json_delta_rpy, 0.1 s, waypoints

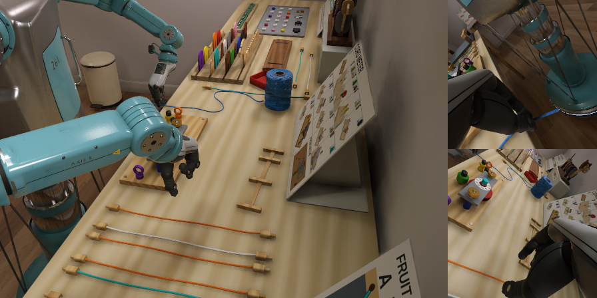R 390 -340 152, 0 0 -100, 62 79 0, 25, tips 15 19 124, 15 75 125, 7 43 74. L 357 251 13, 0 0 -100, 48 88 0, 0, tips 15 -40 126, 17 -54 126, 7 -43 66. Base. Camera 376 -909 643, 14 79 -59, 98 -18 -1

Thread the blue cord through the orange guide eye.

{"right": {"position": {"x": 0.3, "y": 0.2, "z": -0.2}, "rotation": {"roll": 0.2, "pitch": -0.1, "yaw": 0.3}, "thumb": {"thumb_x": -0.1, "thumb_y": -0.1, "thumb_z": 0.0}, "index": {"index_x": 0.1, "index_y": -0.6, "index_z": 0.0}, "middle": {"middle_x": 0.0, "middle_y": 0.0, "middle_z": 0.1}}, "left": {"position": {"x": 1.0, "y": -0.3, "z": 11.9}, "thumb": {"thumb_x": 0.3, "thumb_y": -12.2, "thumb_z": -3.9}, "index": {"index_x": 1.5, "index_y": 12.5, "index_z": -3.6}, "middle": {"middle_x": 0.0, "middle_y": -1.0, "middle_z": -2.9}}, "base": {"forward": -0.5, "left": 0.0, "turn_left": 0.0}}
